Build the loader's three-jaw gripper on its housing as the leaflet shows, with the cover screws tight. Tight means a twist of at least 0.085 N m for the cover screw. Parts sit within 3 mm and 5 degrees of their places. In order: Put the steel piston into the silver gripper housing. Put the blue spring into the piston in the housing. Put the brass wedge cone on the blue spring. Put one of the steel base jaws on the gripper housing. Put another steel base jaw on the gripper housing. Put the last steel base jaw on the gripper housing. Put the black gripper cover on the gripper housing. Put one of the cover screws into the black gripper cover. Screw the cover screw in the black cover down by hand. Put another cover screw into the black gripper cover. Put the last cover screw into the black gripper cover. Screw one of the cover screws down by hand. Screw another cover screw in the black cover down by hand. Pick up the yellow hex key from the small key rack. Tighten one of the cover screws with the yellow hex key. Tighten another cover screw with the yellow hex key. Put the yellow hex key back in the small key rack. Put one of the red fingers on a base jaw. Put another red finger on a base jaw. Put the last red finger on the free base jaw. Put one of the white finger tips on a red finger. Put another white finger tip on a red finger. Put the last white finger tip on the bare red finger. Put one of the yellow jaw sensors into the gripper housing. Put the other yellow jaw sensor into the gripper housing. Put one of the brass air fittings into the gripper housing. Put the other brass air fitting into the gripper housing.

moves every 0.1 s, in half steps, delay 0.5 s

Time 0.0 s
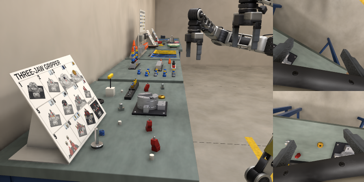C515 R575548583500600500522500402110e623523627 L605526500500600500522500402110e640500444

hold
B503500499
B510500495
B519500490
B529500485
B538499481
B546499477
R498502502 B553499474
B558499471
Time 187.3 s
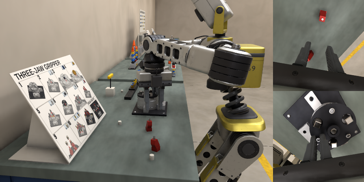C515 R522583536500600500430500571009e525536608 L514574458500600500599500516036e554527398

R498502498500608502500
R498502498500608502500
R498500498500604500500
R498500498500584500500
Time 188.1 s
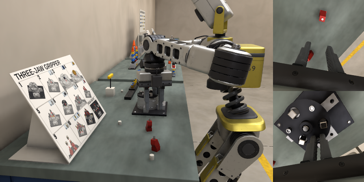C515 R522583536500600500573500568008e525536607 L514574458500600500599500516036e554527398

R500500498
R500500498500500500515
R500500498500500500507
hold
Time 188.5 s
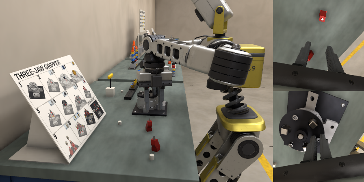C515 R522583536500600500593500536008e525536607 L514574458500600500599500516036e554527398

hold
hold
hold
hold
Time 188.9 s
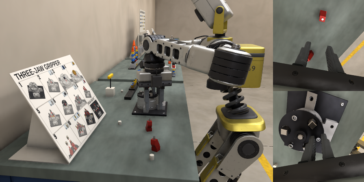C515 R522583535500600500594500535018e525536607 L514574458500600500599500516036e554527398

hold
R498500500500478500500
R498500502500452500500
R500500500500424500500
R500500500500404500500
R500500500498394500500
R500500500498392500500
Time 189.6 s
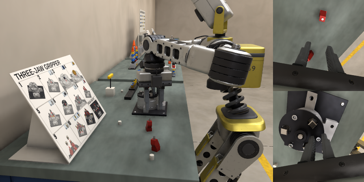C515 R522583535500600500594500535015e525536607 L514574458500600500599500516036e554527398

R500500500500392500500
R500500500500394500500
R500500500500394500500e501494504
R500500502500392500500
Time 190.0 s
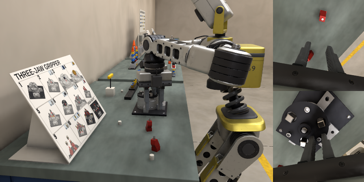C515 R522583536500600500555500583015e525536607 L514574458500600500599500516036e554527398

R500502500500392500500
R500502500500394500500
R500500500500394500500
R500500500500392500500
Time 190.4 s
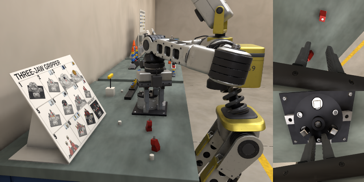C515 R522583536500600500488500599015e525536607 L514574458500600500599500516036e554527398

R500500500498392500500
R500500500498392500500
R500498500500392500500
R500500498500394500500
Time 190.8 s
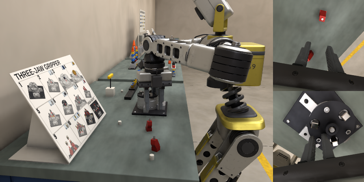C515 R522583536500600500415500553015e525535607 L514574458500600500599500516036e554526398

R500500498500394500500
R500502500500392500500
R500500502500392500500
R500500500500394500500
